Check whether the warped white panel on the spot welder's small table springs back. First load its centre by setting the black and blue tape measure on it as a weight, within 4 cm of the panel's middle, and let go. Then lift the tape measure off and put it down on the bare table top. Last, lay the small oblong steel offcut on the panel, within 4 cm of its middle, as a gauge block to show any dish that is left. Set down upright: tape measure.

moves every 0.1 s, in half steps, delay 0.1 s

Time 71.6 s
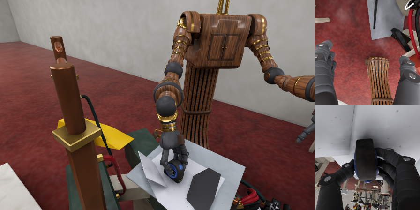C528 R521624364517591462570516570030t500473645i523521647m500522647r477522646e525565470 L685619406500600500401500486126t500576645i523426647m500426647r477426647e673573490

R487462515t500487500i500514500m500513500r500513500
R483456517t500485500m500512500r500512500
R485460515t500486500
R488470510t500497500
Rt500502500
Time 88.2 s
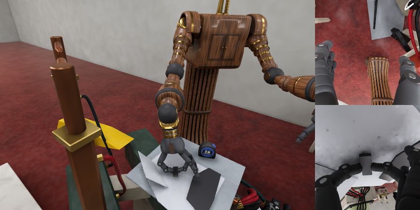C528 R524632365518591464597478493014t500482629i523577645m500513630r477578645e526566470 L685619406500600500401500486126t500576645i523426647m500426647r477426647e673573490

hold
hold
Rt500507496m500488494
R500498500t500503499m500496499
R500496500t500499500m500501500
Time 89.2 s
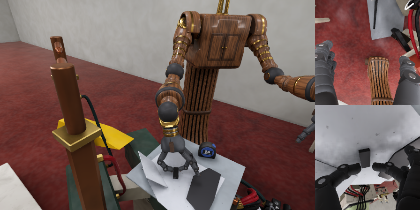C528 R524629365518591463597478492022t500478629i523579644m500518630r477579645e526567471 L685619406500600500401500486126t500576645i523426647m500426647r477426647e673573490

R502440500502504512500i500514491r500513491
R502454500505508520500i500510492r500511492
R502474502503506516500i500506495
R500490500500502508500t500500499i500504497r500504496
hold
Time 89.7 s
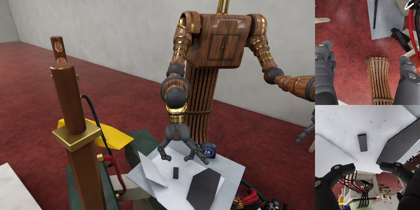C528 R523616365507593464599489489044t500468629i523600631m500530630r477601631e527568472 L685619406500600500401500486126t500576645i523426647m500426647r477426647e673573490

Ri500501499r500501499
R500498502r500502498
hold
Rr500504496
Rr500503498
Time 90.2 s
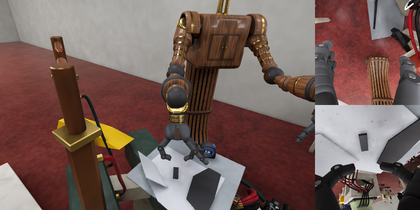C528 R523616365506593464599490488044t500468628i523602629m500530630r477599633e528568472 L685619406500600500401500486126t500576645i523426647m500426647r477426647e673573490

hold
Rr500504497
Rr500502498
hold
Rr500501499
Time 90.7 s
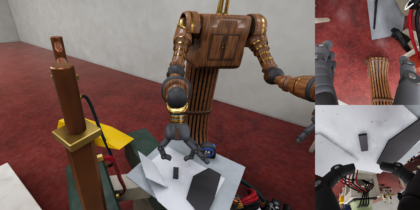C528 R523616365506593464599490488044t500468628i523602629m500530630r477602630e528568472 L685619406500600500401500486126t500576645i523426647m500426647r477426647e673573490

Rr500503497
hold
hold
hold
hold
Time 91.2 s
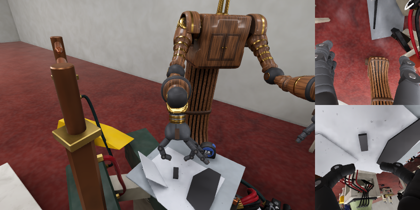C528 R523616365506593464599490488044t500468628i523602629m500530630r477601631e528568472 L685619406500600500401500486126t500576645i523426647m500426647r477426647e673573490

hold
hold
hold
hold
hold
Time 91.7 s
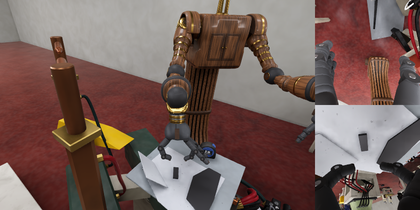C528 R523616365506593464599490488044t500468628i523602629m500530630r477601631e528568472 L685619406500600500401500486126t500576645i523426647m500426647r477426647e673573490

done
